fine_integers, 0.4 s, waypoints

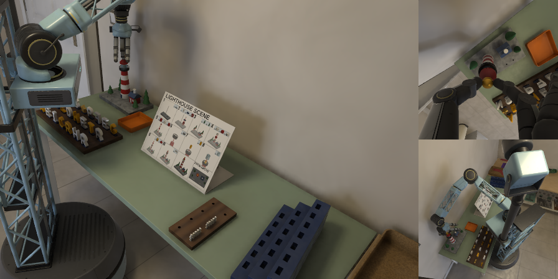R 365 597 282, 0 0 -100, -10 -99 0, 22, tips 0 -24 176, 30 125 157, 0 21 178, -30 125 157. Base. Camera 331 -1312 951, 24 81 -54, 97 -24 8
36510,59694,28229,31360,-1599,41,2169,0,-2446,17577,3034,12452,15695,0,2053,17793,-3034,12506,15669,0,0,0

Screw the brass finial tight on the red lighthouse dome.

36404,59689,28222,31368,-1446,31,459,0,-1688,17342,3034,11726,16313,0,928,17379,-3034,11795,16280,0,8,-1
